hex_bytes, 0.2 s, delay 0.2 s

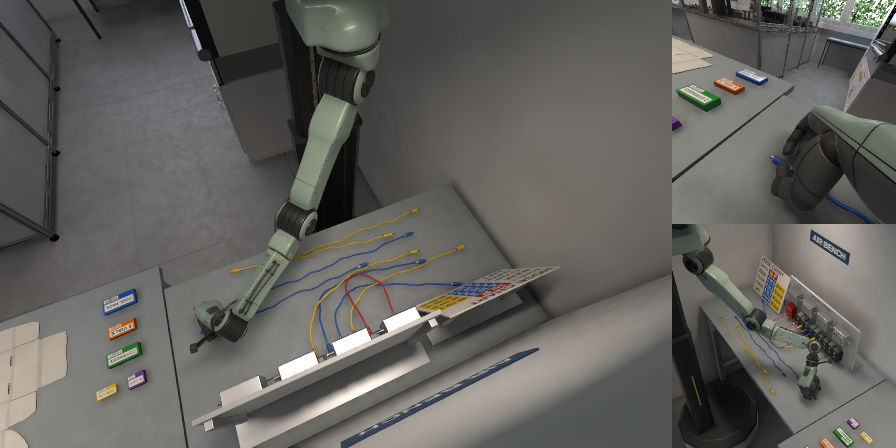R -452 1094 205, -31 91 -27, -57 5 82, 5, tips 22 39 128, 24 74 131, 7 52 89, -13 48 79. Base. Camera 1968, -1 87 48, 100 1 0

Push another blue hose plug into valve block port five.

7EF7F8830800800800F4D800800800800800800800800800800800800800800800
